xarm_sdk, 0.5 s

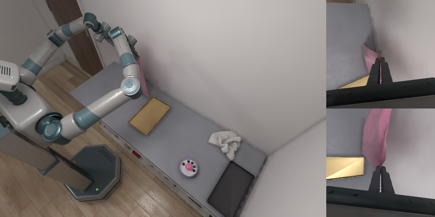R 756 -119 478, 44 0 -90, 90 0 44, 5. L 754 129 476, 45 -1 -89, 89 0 45, 5. Base. Camera 122 -898 1283, 42 37 -83, 64 -77 -1
right.set_servo_cartesian([755.5, -118.9, 477.6, 153.8, -0.2, 90.2])
right.set_gripper_position(31)
left.set_servo_cartesian([753.9, 129.3, 475.9, 153.4, 0.3, 89.7])
left.set_gripper_position(30)
base.move(0.0, 0.0, 0.0)

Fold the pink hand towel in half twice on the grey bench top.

right.set_servo_cartesian([664.1, -118.9, 427.3, 159.7, 0.1, 90.2])
right.set_gripper_position(29)
left.set_servo_cartesian([662.1, 129.8, 426.4, 159.4, -0.4, 88.0])
left.set_gripper_position(17)
base.move(0.2, 0.0, 0.0)
